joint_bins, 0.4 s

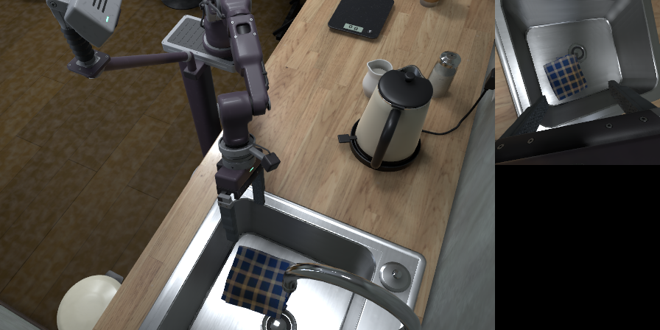R joints 51 49 -1 60 -1 49 -51, 442 -509 1034, 20 -31 -93, -3 -95 31, 110. Camera 645 -819 1807, -28 46 -84, 89 44 -5

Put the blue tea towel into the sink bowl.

done
